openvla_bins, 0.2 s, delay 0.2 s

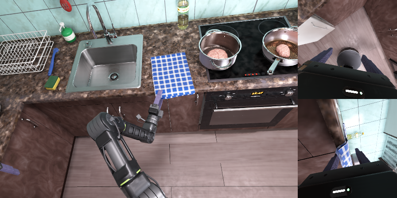R 70 -22 1127, 31 -85 43, -16 -50 -85, 60. L -577 333 756, 15 52 84, 71 -65 28, 110. Camera 1826, -15 -52 -84

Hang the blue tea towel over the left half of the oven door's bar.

127 126 126 126 129 129 4 128 128 128 128 128 128 255
